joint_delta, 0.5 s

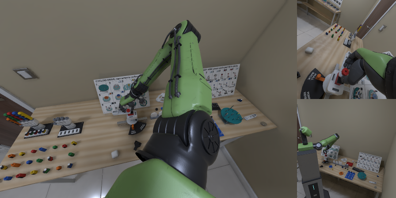R joints -49 114 117 -3 87, 408 -311 193, -3 2 -100, 81 58 -1, 31, tips 15 24 124, 24 70 126, 7 70 125, -10 40 66. Torso joints 807. Base. Head -58 50. Camera 90 -67 758, 34 -54 -77, -85 -53 0

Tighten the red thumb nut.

R474589453639270500t500500500i500500500m500500500r500500500 B500500500
